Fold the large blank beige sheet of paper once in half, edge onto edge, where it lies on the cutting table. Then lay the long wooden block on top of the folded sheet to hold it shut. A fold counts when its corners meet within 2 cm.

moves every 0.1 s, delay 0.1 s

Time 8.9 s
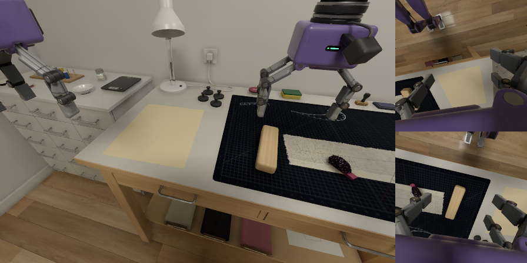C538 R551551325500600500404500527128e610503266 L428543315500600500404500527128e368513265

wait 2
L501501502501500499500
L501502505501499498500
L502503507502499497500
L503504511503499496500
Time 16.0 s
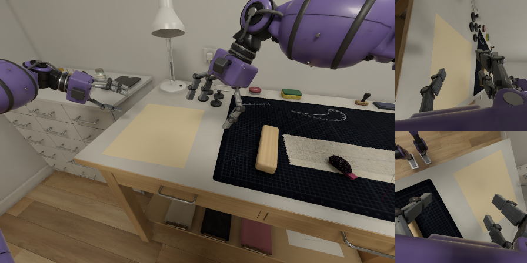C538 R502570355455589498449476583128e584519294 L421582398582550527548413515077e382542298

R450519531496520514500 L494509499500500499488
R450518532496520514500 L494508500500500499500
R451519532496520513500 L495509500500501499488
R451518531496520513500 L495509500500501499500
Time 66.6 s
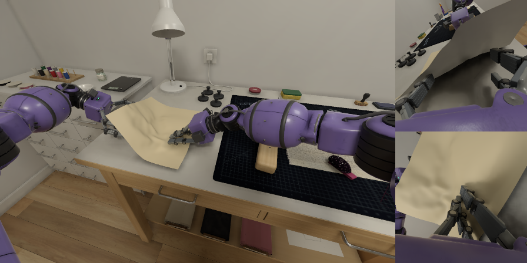C538 R477608371419553524551585485002e582551297 L437593383591539486480510403127e395558310

L514477496491508503500
L517479495494505501500
L520482494496503499500
L523484493497502497500
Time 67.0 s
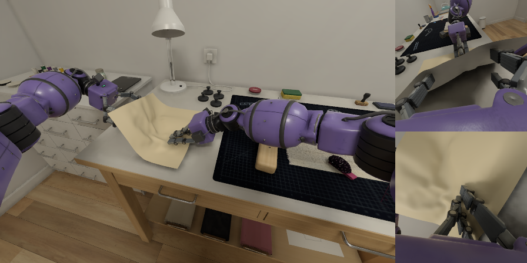C538 R477608371418553524551585485002e582551297 L444583381588539474472499404127e399554313

L526486493
L528490492500500498500
L528492491
L528494492501500500500
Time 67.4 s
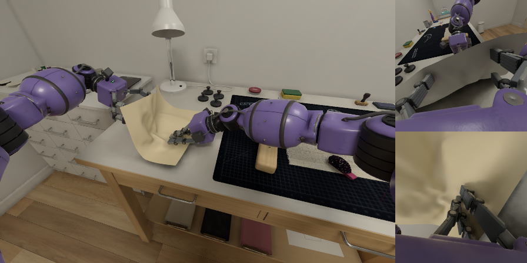C538 R477608371418553524551585485001e581551297 L456579377589537473471499404127e394554310

L530496492501499503500
L529499492502498507500
L527501492503499510500e494486496
L526503493505500513500
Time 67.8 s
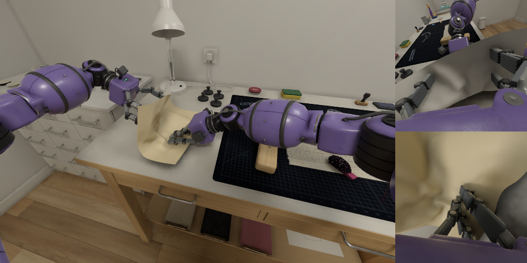C538 R477608371418553524551585485001e582551297 L468578373585546475473499404127e392550308

L524505494506500515500
L514503497504500511500
L504501499
hold
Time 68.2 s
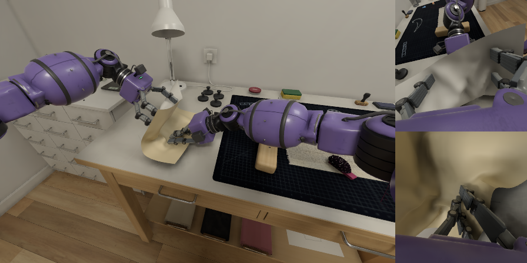C538 R477608371418553524551585485001e581551297 L475579372577560478472501404127e392546309

hold
hold
hold
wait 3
L506502498500501504500
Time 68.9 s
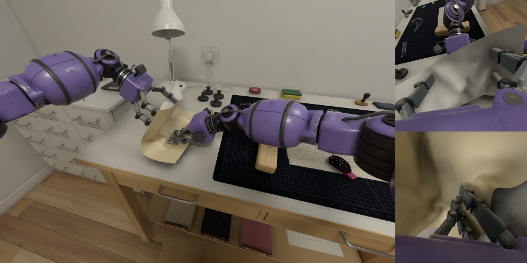C538 R477608371418553524551585485001e581551297 L475579372578559478472501404127e392546309

R500500500 L511504496501503508500
R501492500 L513505496502503509500
R502483499 L512505496502503509500
R504480499 L510504496502503508500
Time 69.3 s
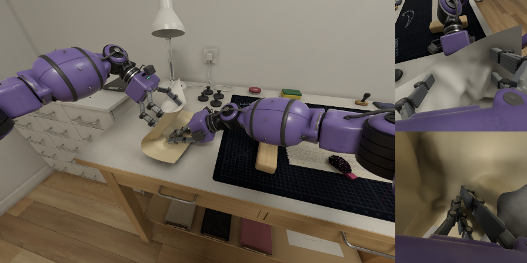C538 R477605371419553524551585485002e582548297 L480581370569569476468499405127e395545311

R508483497 L509504496502502507500
R518489495 L508504496502502506500
R526493493 L507505496502502505500
R529500492 L505506497502503504500
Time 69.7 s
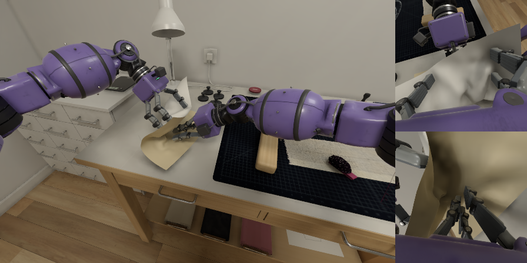C538 R484599369419553524551585485003e589544294 L483583368561575476465499406127e398544313

R526507492 L502507497502503504500
R517513495 L500507498502502503500
R509515498 L500507498502502502500
R503517499 L499505499
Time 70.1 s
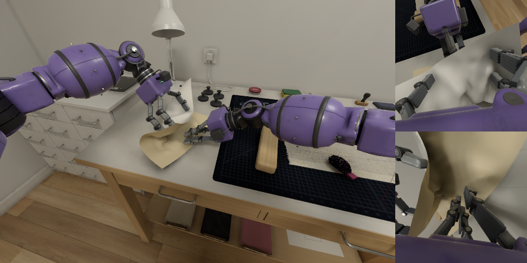C538 R492604367419553524551585485003e595547290 L484586367557579477462500408127e399544314

R500516500
R500511500 L500500500
hold
hold
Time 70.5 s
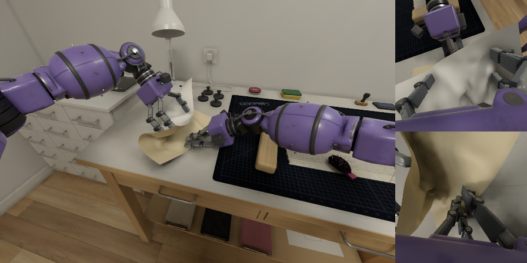C538 R493608367418553524551585485002e595550290 L484586367557579477462500408127e398544314

hold
hold
hold
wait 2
R500501503500498500500 L499503499500501501500
